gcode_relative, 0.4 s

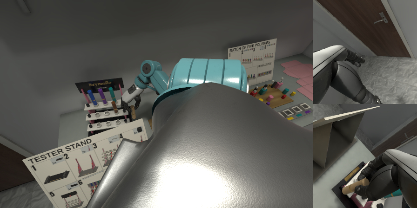R 299 -452 202, 4 -3 -100, 74 67 1, 11, tips 15 32 124, 22 58 125, 4 59 125. L 443 235 552, 0 0 -100, -100 0 0, 96, tips 15 12 123, 21 -106 124, 4 -106 125. Base. Head -71 50. Camera 47 -73 750, 21 -61 -76, -95 -32 0

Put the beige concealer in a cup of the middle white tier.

T1 G91 G1 X81.0 Y37.2 Z15.1 A0.3 B-0.3 C10.8 S0.2
